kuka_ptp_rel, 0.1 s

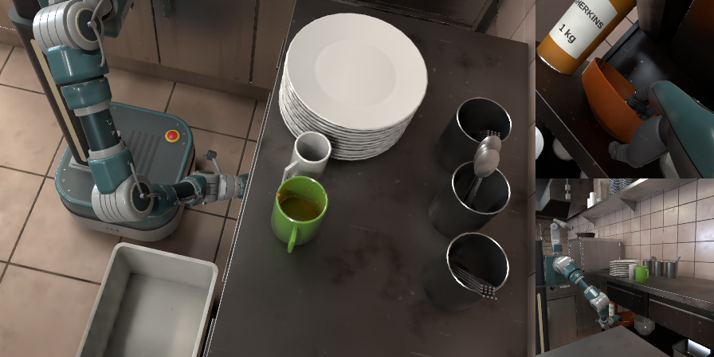R joints 32 42 -94 79 104 43 -46, 507 -122 50, 58 14 -80, 71 38 59, 41, tips 15 19 124, 21 75 126, 4 75 125, -12 75 121, -27 77 109. Torso joints 556. Camera 505 -822 1485, -2 45 -89, 98 20 8

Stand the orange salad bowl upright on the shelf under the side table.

PTP_REL {A1 -0.21, A2 2.01, A3 0.44, A4 3.58, A5 1.34, A6 0.20, A7 -2.31}
